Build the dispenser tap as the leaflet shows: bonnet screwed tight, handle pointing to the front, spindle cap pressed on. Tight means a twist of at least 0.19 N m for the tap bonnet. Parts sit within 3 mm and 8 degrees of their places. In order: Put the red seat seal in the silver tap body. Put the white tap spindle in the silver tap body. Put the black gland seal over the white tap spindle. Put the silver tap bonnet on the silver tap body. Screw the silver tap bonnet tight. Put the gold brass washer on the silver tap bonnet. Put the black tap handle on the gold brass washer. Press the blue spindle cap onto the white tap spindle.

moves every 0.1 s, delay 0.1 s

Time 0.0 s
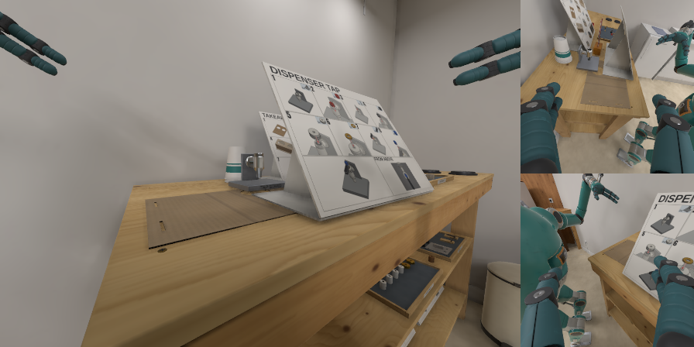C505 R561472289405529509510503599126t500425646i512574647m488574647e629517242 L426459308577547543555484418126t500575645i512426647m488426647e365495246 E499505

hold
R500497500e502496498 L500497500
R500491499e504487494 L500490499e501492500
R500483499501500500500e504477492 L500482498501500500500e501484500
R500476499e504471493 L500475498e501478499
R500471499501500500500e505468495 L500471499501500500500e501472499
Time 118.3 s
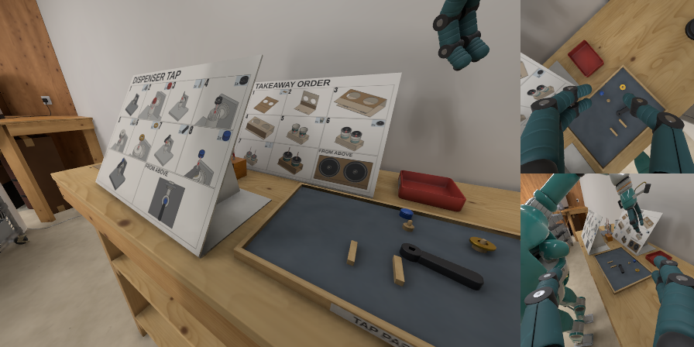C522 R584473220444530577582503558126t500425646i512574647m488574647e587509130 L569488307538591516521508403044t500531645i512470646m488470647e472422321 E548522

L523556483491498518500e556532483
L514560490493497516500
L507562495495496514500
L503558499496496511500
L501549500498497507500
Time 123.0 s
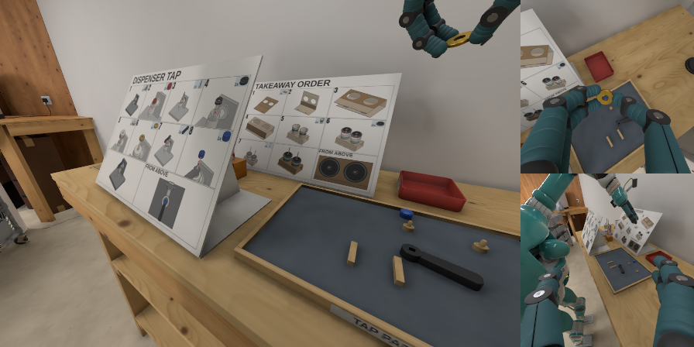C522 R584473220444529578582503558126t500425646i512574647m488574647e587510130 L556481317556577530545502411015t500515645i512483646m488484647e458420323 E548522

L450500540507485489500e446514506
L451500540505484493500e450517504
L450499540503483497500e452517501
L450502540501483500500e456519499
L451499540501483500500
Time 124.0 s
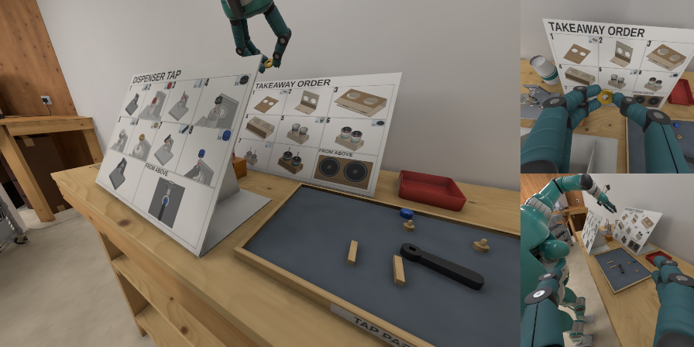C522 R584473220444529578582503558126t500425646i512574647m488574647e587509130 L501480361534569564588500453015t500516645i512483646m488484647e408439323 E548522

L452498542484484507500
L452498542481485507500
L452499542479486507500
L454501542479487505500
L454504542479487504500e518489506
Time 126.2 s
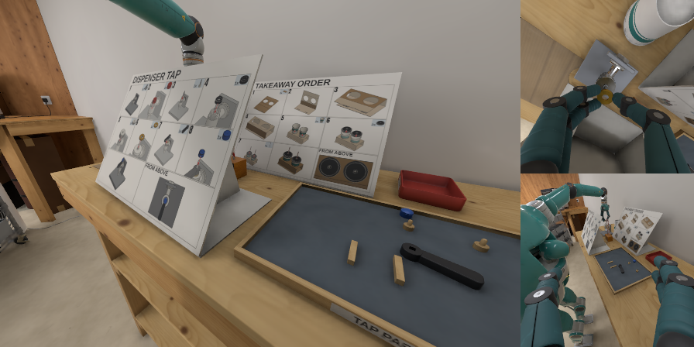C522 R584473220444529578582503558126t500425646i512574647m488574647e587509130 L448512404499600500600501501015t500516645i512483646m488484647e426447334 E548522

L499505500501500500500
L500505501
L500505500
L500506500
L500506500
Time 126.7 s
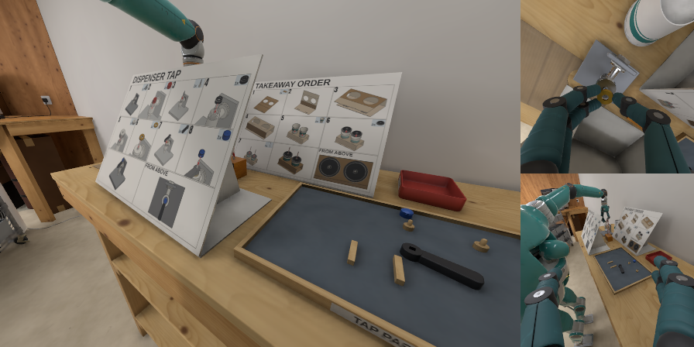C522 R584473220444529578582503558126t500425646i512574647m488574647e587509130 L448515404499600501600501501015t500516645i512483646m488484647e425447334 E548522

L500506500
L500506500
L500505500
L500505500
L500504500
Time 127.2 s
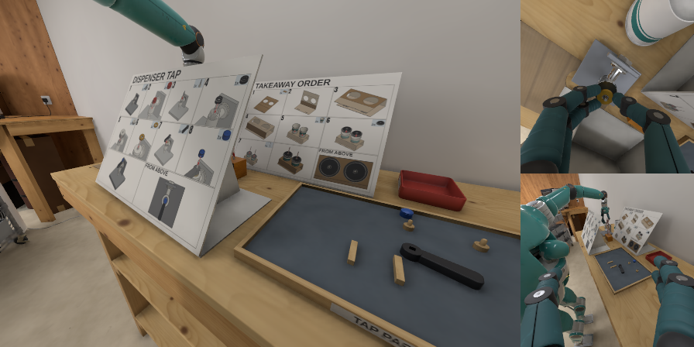C522 R584473220444529578582503558126t500425646i512574647m488574647e587509130 L448518404499600501600501501015t500516645i512483646m488484647e425449334 E548522

L500503500
L500502500
L500502500
L500502500
Lt500492498m500508497
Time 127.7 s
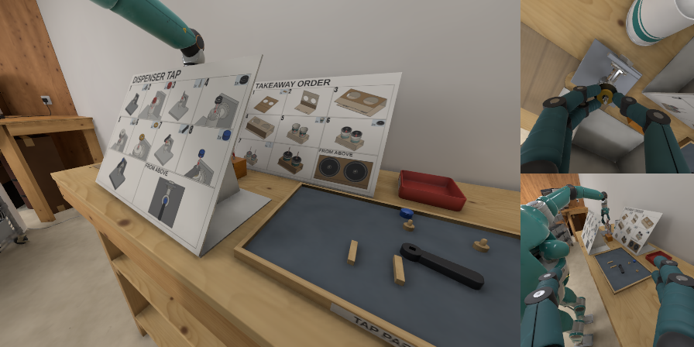C522 R584473220444529578582503558126t500425646i512574647m488574647e587509130 L448519404499600501600501501015t500516645i512483646m488484647e425449334 E548522

hold
hold
Lt500494498i500504499m500506498
Lt500498499i500501500m500502500
Lt500501500i500499500m500499500
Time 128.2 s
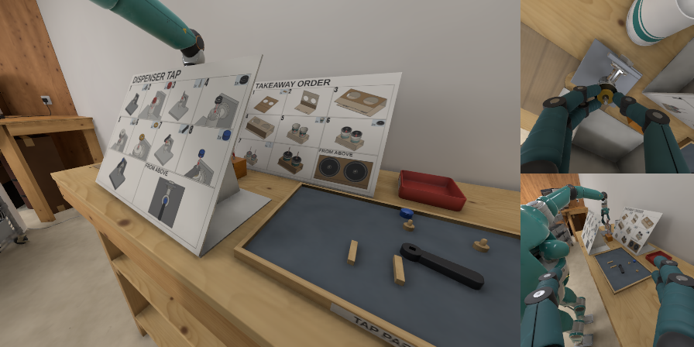C522 R584473220444529578582503558126t500425646i512574647m488574647e587509130 L448520404499600501600501500015t500516646i512483646m488484647e425449334 E548522

Lt500502500i500498500m500497500
Lt500503500i500496500m500496500
Lt500505499i500495500m500494500
Lt500505499m500493500
Li500498500m500494500
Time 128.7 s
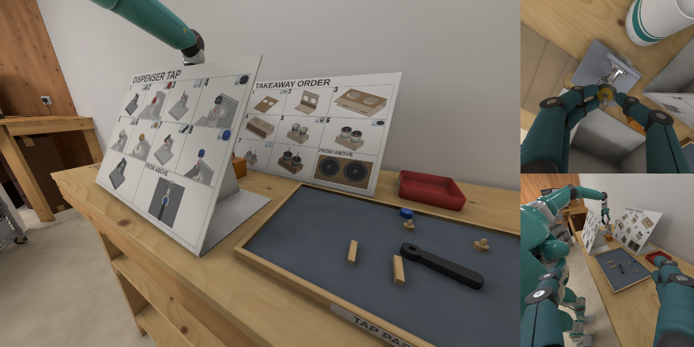C522 R584473220444529578582503558126t500425646i512574647m488574647e587509130 L448520404499600501600501500024t500521646i512479646m488480647e425449334 E548522

Lt500502500m500496500
Lm500499500
Lm500501500
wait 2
L500487500t500506500i500494500m500495500
L500473500t500510500i500490500m500491500
L500461500501499500500
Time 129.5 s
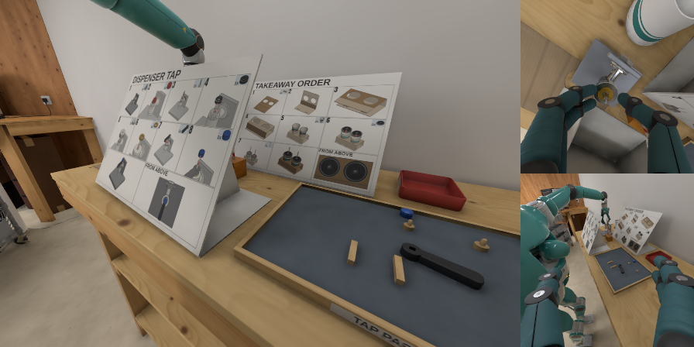C522 R584473220444529578582503558126t500425646i512574647m488574647e587509130 L448518404499600500600501500031t500525645i512477646m488476647e425449334 E548522

L500454500503498500500e497483495
L500445500505497500500e494479492
L501438499508495500500
L503436496511493500500
L507439491514492499500
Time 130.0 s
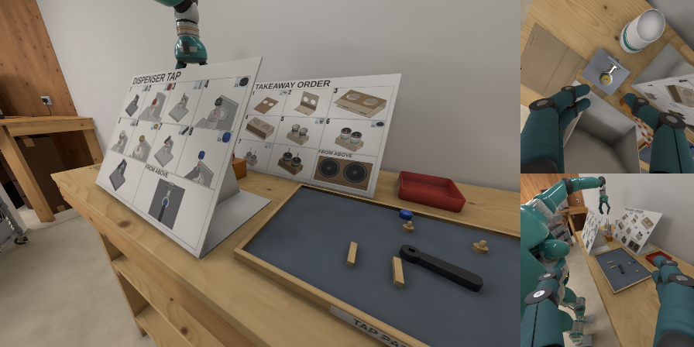C522 R583473219444529578582503558126t500425646i512574647m488574647e587510130 L448492404500600508600500506048t500533645i512468646m488468647e422440330 E548522

L517450479515492497500
L526463469515494497500
L534476462515495495500
L539486456516495493500
L542494452515495490500
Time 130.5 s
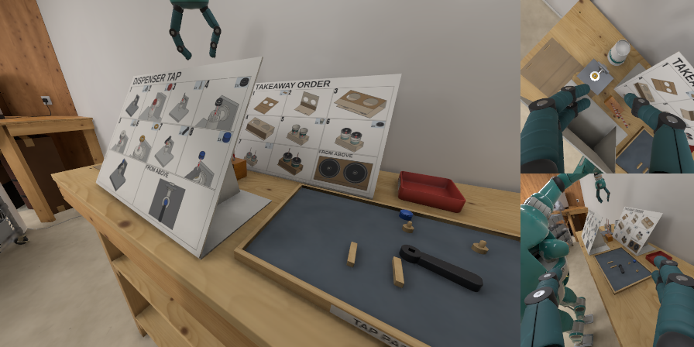C522 R584473220444529578582503558126t500425646i512574647m488574647e587510130 L459467393502593536598491517048t500533645i512468646m488468647e408438323 E548522

L544498451514496488500
L544501451511496486500
L545502450508497484500
L545502451505498483500
L544503452501498483500
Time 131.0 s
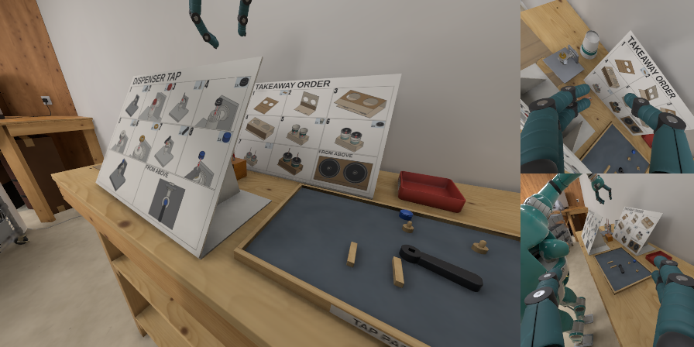C522 R584473220444529578582503558126t500425646i512574647m488574647e587510130 L483465367519579559591464520048t500533645i512468646m488468647e402441320 E548522

L545503452496499484500
L545501453492500486500e522479503
L544501453490500487500e525475501
L545500452490500487500
L545500452488501489500
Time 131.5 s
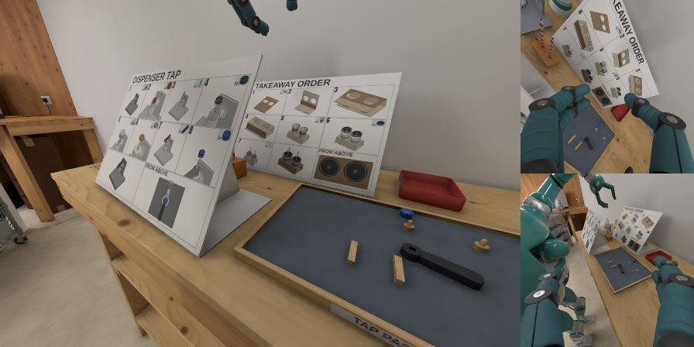C522 R584473220444530577582503558126t500425646i512574647m488574647e587509130 L508465342539574554577442525048t500533645i512468646m488468647e413431322 E548522

L545500453486502491500
L545501454484501495500e541475498
L545502454483501499500e546474495
L545507454483500503500e553477493
L545515455483500506500e559485493
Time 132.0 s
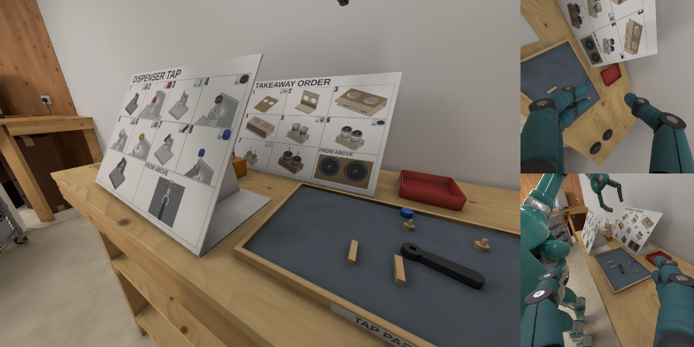C522 R584472220444530578582503558126t500425646i512574647m488574647e587509130 L533465316549580534570440539048t500533645i512468646m488468647e434418321 E548522

L541527460484498509500e561493493
L535539466485496512500e563502493
L526548474487494513500e557508494
L518559482489491515500
L510561490491490514500
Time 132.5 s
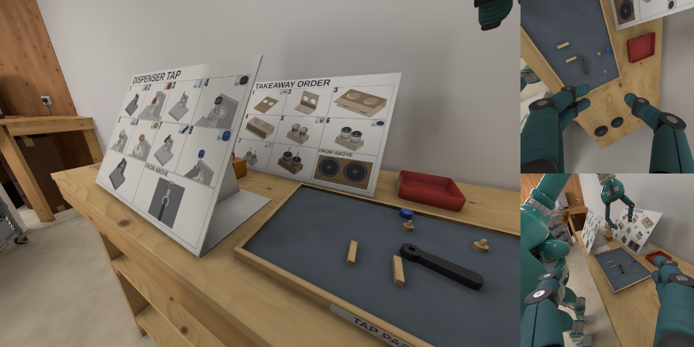C522 R584473220444530577582503558126t500425646i512574647m488574647e587509130 L553483295531594512575468558048t500533645i512468646m488468647e467415317 E548522

L505566496493490514500
L502563499495491512500
L501560500496492510500e530528500
L500554500497495507500
L500547500499497504500
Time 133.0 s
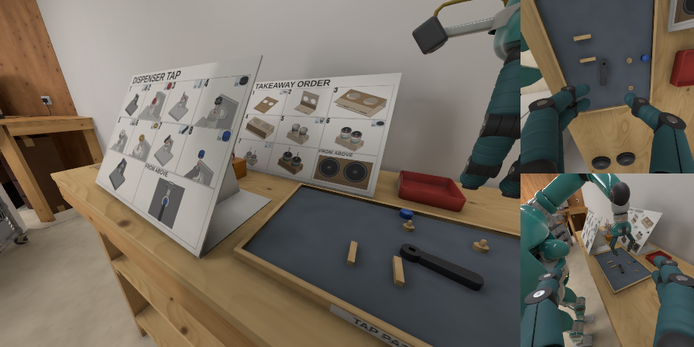C522 R584473220444530578582503558126t500425646i512574647m488574647e587509130 L556520293505600502567495574048t500533645i512468646m488468647e492433317 E548522

L500535500500498502500
L500528500
L500519500
L500510500
L500505500
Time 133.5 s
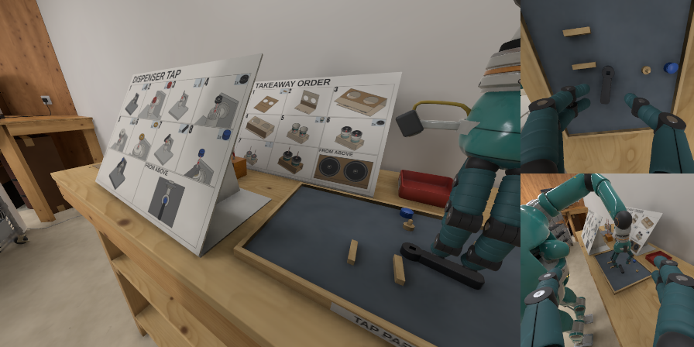C522 R584472220444529578582503558126t500425646i512574647m488574647e587509130 L556535293501600502566498575048t500533645i512468646m488468647e496440318 E548522

hold
hold
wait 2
L499504500500502500500t500495500i500505500m500505500
L499509499500503500500
L500512499499503500500t500495500m500505500
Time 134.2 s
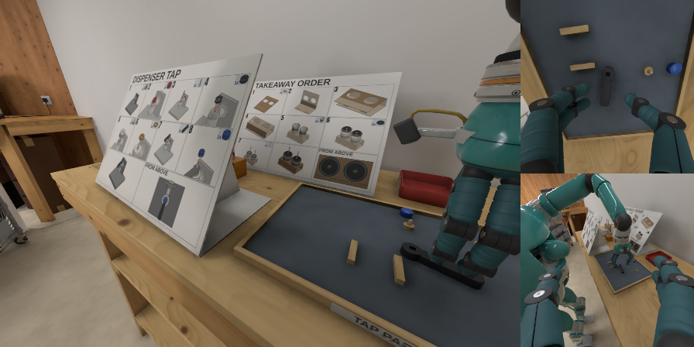C522 R584472220444529578582503558126t500425646i512574647m488574647e587509130 L556537293502600502567498574047t500533645i512468646m488469647e497441318 E548522

L500513499499503500500t500495500i500505500m500505500
L500511500t500495500i500505500m500505500
L500507500500501500500t500495500m500505500
L500503500t500495500i500505500m500505500
Lt500495500i500504500m500505500
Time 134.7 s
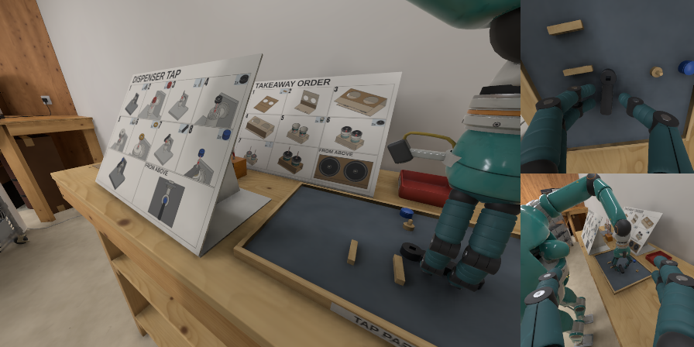C522 R584472220444529578582503558126t500425646i512574647m488574647e587509130 L556543292501600501570498572031t500524645i512476646m488476647e498444318 E548522

Lt500495500i500504500m500505500
Lt500495500i500505500m500505500
Lt500495500m500505500
Lt500495500i500504500m500505500
Lt500495500i500505500m500506500
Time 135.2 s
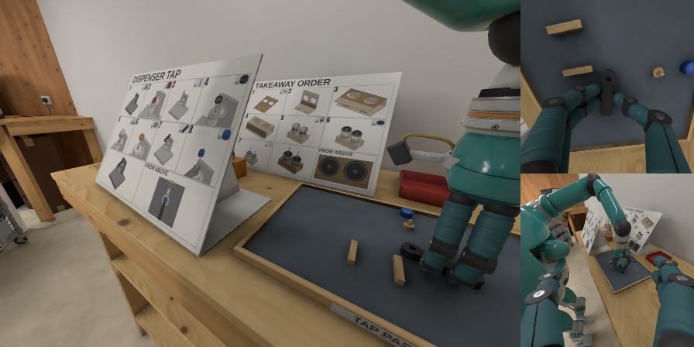C522 R584472220444529578582503558126t500425646i512574647m488574647e587509130 L556543292501600501570498571017t500517645i512482646m488483647e498445318 E548522

Lt500501500m500501499
Lt500499499i500501500m500502499
L500501500t500493498i500503499m500506498
Lt500487495i500506497m500509497
Lt500485494i500509496m500511496
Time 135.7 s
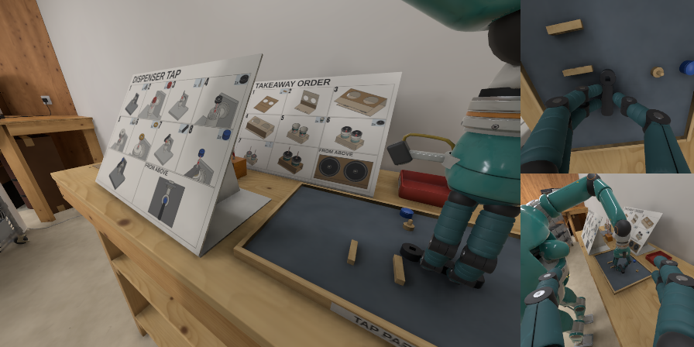C522 R584472220444529578582503558126t500425646i512574647m488574647e587509130 L556543292501600501570498572014t500516646i512485647m488485647e498445318 E548522

hold
Lm500512496
L500498500
L500488500
L500475500
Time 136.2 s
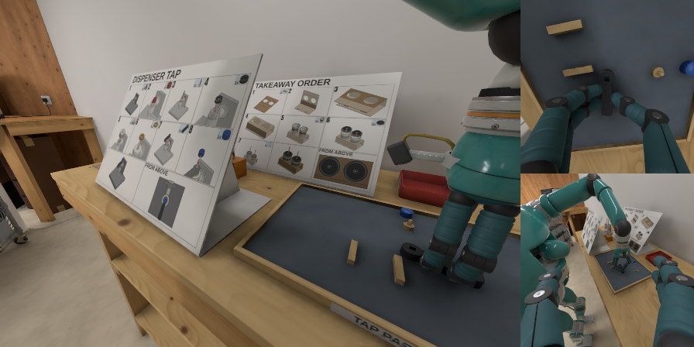C522 R584472220444529578582503558126t500425646i512574647m488574647e587509130 L556542292501600501570499572011t500514645i512485646m488486647e498445318 E548522

L500463500501501499500
L500454500501502498500e486472497
L500445501502505496500
L500439501503507494500
L499437500504510491500
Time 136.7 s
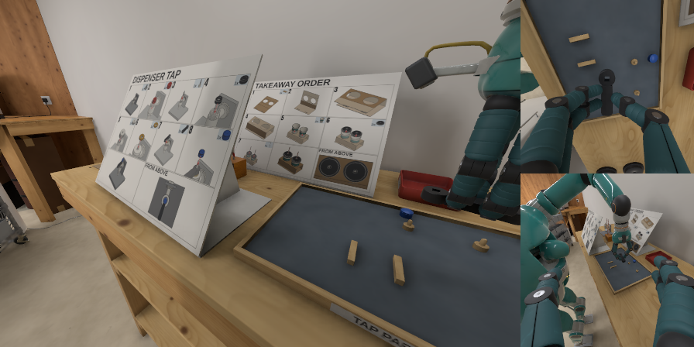C522 R584473220444529578582503558126t500425646i512574647m488574647e587509130 L556518292507600503573493568011t500514645i512485646m488486647e491432318 E548522

L499436500505513489500
L499435500507515487500e465473499
L498435501508517486500e464474497
L491439507510517487500
L483444515512516488500
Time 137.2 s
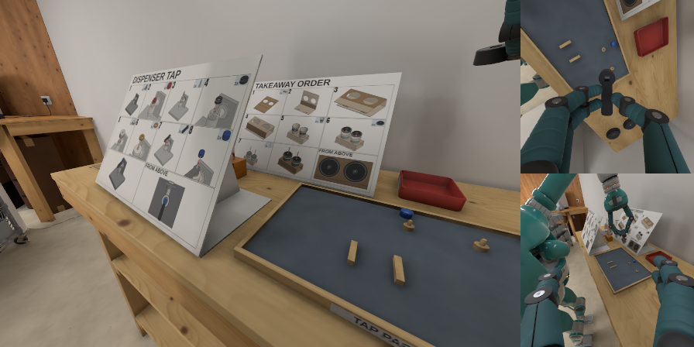C522 R584473220444529578582503558126t500425646i512574647m488574647e587509130 L555483293531595510584468544011t500514645i512485646m488486647e473417317 E548522

L471457526514512489500
L461471536516509491500
L456484542518508494500e437509509
L454491543519507497500
L453497543518505502500
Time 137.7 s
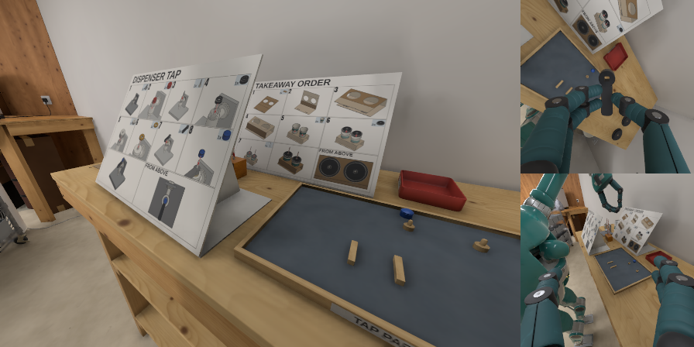C522 R584473220444529578582503558126t500425646i512574647m488574647e587509130 L536465310549582529583446513011t500514645i512485646m488486647e442416321 E548522

L454500544517504506500
L455500544516505510500
L454500544515505513500
L454500544513505515500
L455500544511505516500
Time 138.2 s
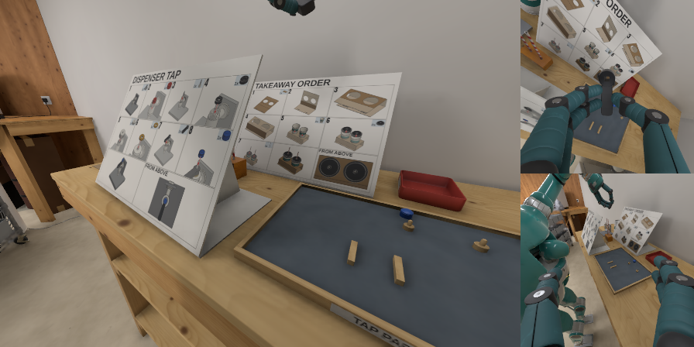C522 R584473220444529578582503558126t500425646i512574647m488574647e587509130 L510465334540578548591459490011t500514645i512485646m488486647e417429323 E548522

L455499545509505517500
L455499545506505518500
L455498545502506518500
L455499545497507519500
L454499546493507518500
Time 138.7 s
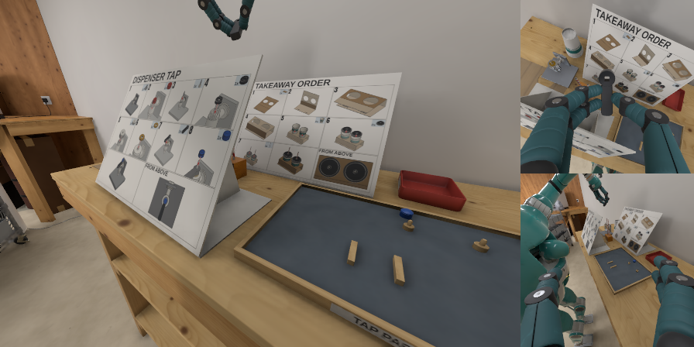C522 R584473220444529578582503558126t500425646i512574647m488574647e587509130 L485465359520583553597491476011t500514645i512485646m488486647e404440320 E548522

L455499546491508517500
L455501546488509515500
L456505546486509512500
L457513545485508510500e514492505
L460523543485508508500
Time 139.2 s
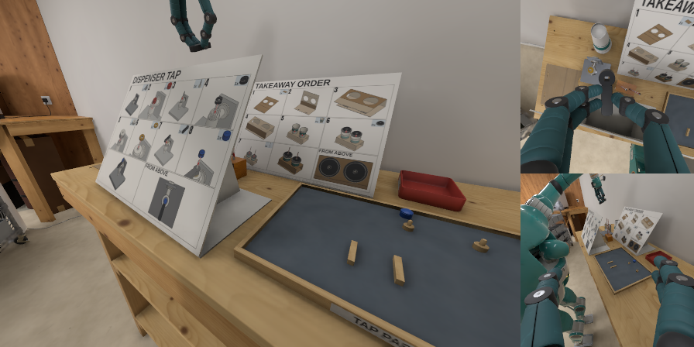C522 R584473220444529578582503558126t500425646i512574647m488574647e587509130 L457468385502596527591510460011t500514645i512485646m488486647e405440322 E548522

L466536537486508505500
L473550529486508503500
L483555519489508502500
L491556511492507501500
L497550505494505500500
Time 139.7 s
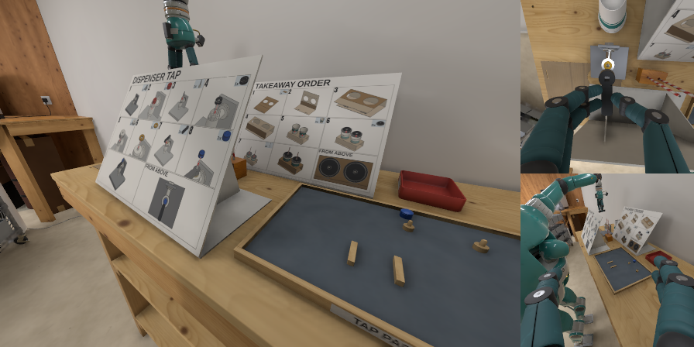C522 R584473220444529578582503558126t500425646i512574647m488574647e587509130 L444491397498600505584505446011t500514645i512485646m488486647e413441326 E548522

L499542502497503500500e506506505
L500533500499501500500
L500523499
L500514500500500500500
L500508500
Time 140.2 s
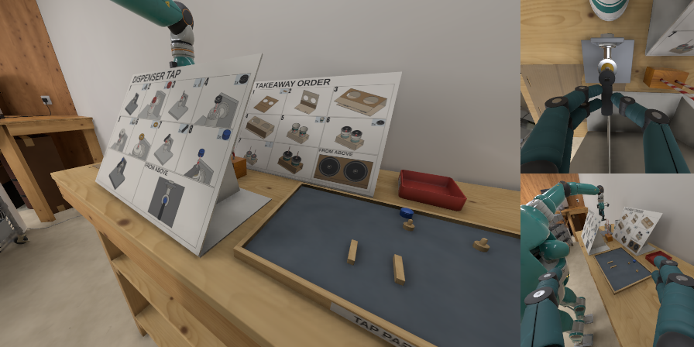C522 R584472220444529578582503558126t500425646i512574647m488574647e588509130 L443509398498600501582502443011t500514645i512485646m488486647e416444329 E548522

L500504500
hold
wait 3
L501501500
L501503500499499499500
L502505501
